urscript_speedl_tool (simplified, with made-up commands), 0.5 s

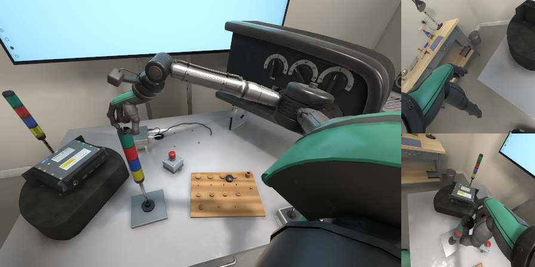R -219 315 404, -16 95 -27, -85 1 52, 20, tips 17 22 106, 17 70 108, 6 43 68, -10 41 60, -21 40 54. L -506 469 58, 1 100 -1, 97 -1 -23, 96, tips 15 12 123, 21 -106 124, 4 -106 125, -13 -107 122, -28 -104 102. Base. Head -42 38. Camera 1487, 0 62 79, 100 0 0

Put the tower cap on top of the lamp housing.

right: speedl(in_tool([-0.003, -0.001, -0.048, 0.00, 0.00, 0.00]), a=5)
right: rq_move(170)
right: set_thumb([-0.004, -0.014, 0.003])
right: set_index([-0.002, 0.015, 0.000])
right: set_middle([0.000, -0.001, 0.012])
right: set_ring([0.000, 0.000, 0.007])
right: set_little([-0.001, 0.000, 0.005])
left: speedl(in_tool([0.000, 0.000, 0.000, 0.00, 0.00, 0.00]), a=5)
left: rq_move(0)
left: set_thumb([0.000, 0.000, 0.000])
left: set_index([0.000, 0.000, 0.000])
left: set_middle([0.000, 0.000, 0.000])
left: set_ring([0.000, 0.000, 0.000])
left: set_little([0.000, 0.000, 0.000])
set_base([0.000, 0.000, 0.000])
set_head([0.00, 0.00])
